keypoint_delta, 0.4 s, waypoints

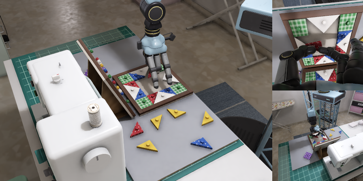R 59 782 948, 2 100 -7, 34 -8 -94, 6, tips 0 -17 158, 30 109 169, 0 12 160, -30 108 169. Camera 863, -1 69 72, 100 2 0

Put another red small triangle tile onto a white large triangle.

R494513538504499496495500505t500503499i500501500m500497499r500500500
